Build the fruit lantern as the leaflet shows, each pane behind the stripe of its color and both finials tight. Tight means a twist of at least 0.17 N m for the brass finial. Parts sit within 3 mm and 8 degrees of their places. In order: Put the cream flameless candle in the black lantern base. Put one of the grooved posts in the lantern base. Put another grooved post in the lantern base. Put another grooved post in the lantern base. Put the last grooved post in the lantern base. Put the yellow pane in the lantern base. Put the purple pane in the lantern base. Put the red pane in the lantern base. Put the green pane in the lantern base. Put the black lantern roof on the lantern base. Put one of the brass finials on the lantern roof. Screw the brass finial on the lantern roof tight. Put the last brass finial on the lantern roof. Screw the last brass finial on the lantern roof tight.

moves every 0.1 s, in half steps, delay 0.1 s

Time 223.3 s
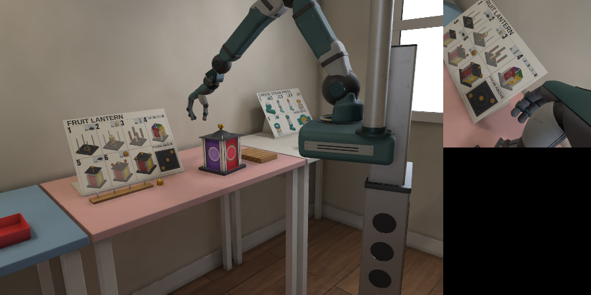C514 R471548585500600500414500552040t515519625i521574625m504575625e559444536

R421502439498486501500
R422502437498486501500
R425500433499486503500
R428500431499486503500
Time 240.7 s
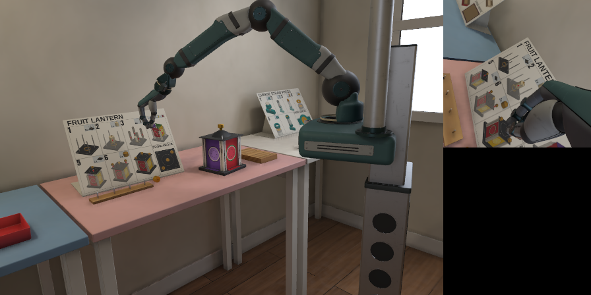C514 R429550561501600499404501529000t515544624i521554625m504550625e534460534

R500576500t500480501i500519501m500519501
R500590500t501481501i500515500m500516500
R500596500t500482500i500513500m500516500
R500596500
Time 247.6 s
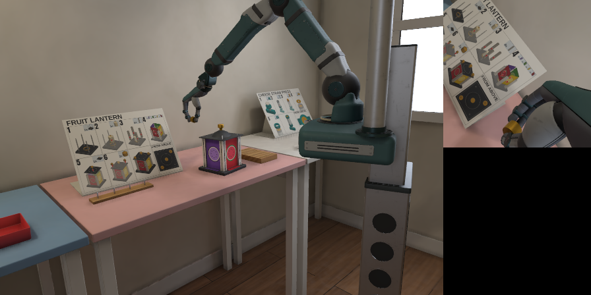C514 R467551596501600500416501555017t515529624i521561626m504563625e553449542

hold
R501498502500500500500
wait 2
B497500495
B491500481
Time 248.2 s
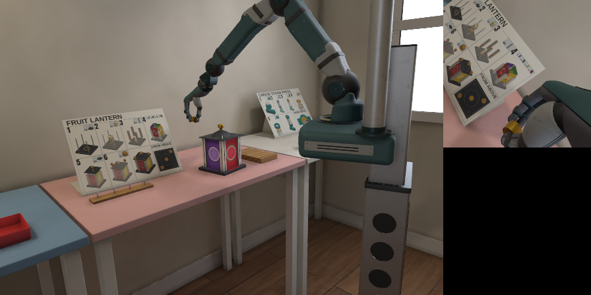C514 R467551596501600500416501555017t515529624i521561626m504563625e553448543

R503498501 B482501462
R505498502 B477501450
B477501451
B483501463
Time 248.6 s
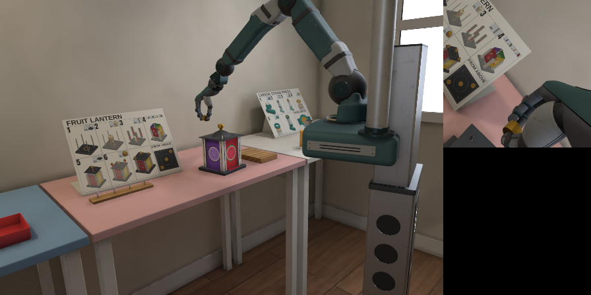C514 R485551607501600500423501564017t515530624i521561626m504563625e565448544

B492500482
R496500500
hold
R500500500
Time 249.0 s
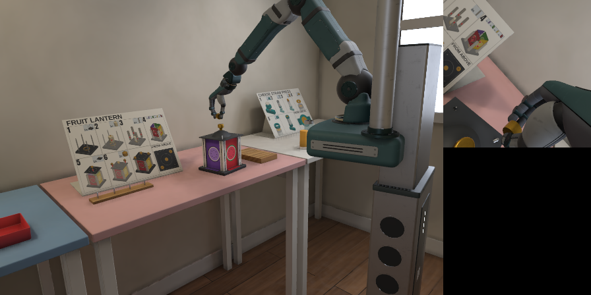C514 R492551611501600500426501568017t515530624i521561626m504563625e568448544

hold
hold
hold
hold
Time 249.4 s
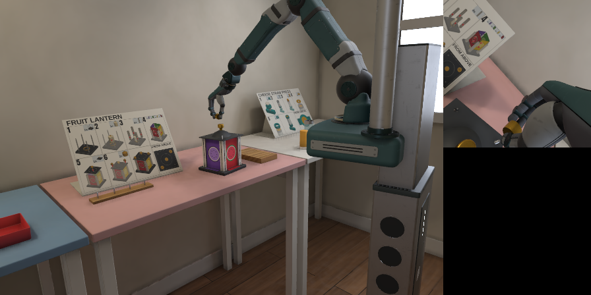C514 R492551611501600500426501567017t515530624i521561626m504563625e568448544

hold
R502500504497506504500t502507498i500495498m499497499
R503502505495514507500
R506502508492520511500
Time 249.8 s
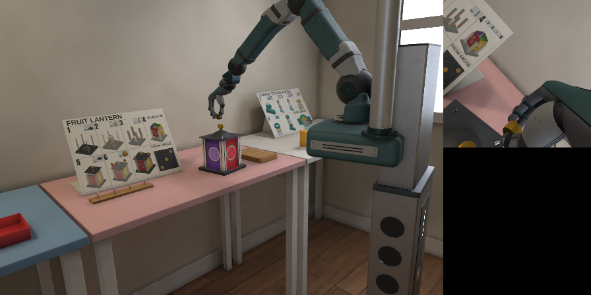C514 R492551611499600499428500569017t516530624i521560625m504563625e568448544

R509502509490522512500
R507502510490524512500
R507506510490524512500
R506522508492520511500
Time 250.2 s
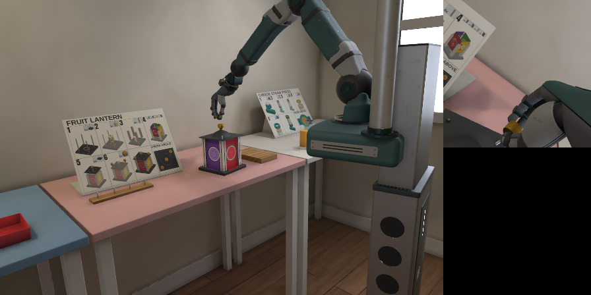C514 R493552613489599492442500582016t516530624i521560625m503562625e569449545

R505538506494516510500
R503542505497510506500
R502536504
R503526501
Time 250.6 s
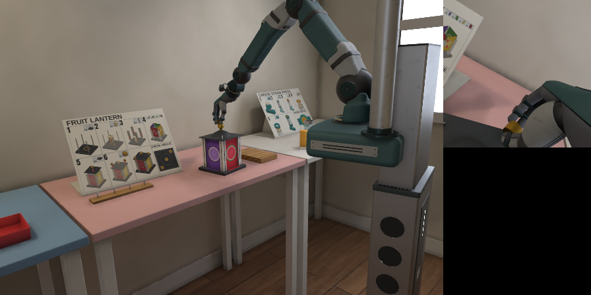C514 R493560614484598490449500586016t516530624i521560625m503562625e567451549

R503514501t500507499
R503506501
R500504500
R500502500
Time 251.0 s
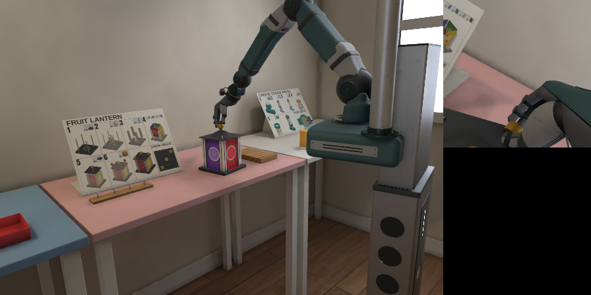C514 R494562614484598490449500586016t516530624i521560625m503562625e566452549

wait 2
R500500500
R499500498
R499502498
R499504498
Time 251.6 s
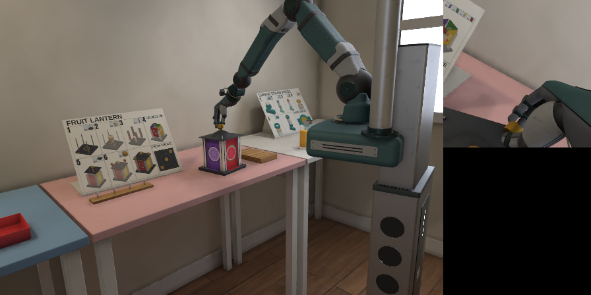C514 R494563614484598490449500586016t516530624i521560625m503562625e566452550

R500508500
R500508500
hold
Rt499507498m501499500
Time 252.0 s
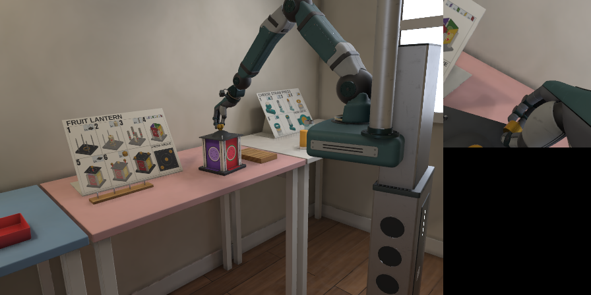C514 R493563613483598490449500586016t516530624i521560625m503561625e565453550

hold
hold
R501500502
R501496502
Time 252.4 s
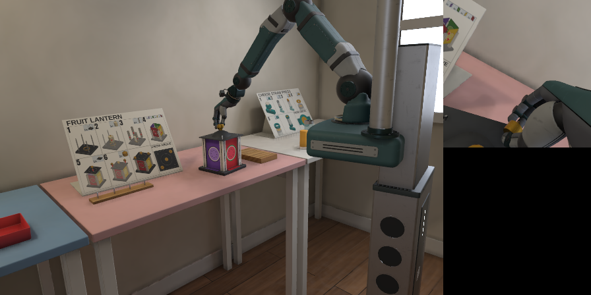C514 R493564613483598490449500586015t516530624i521560625m504562625e565453550

R501494502497502499500
R499494503496506500500
R499496503496504500500
hold
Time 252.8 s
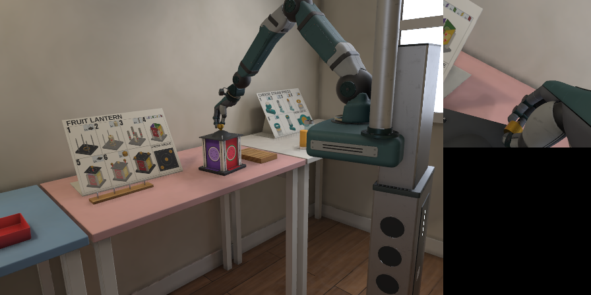C514 R493563614483598488451502587016t514530624i521560625m504562625e566453550

R500500500
hold
hold
R502500499499502503500t502507498
R502500499500506504500
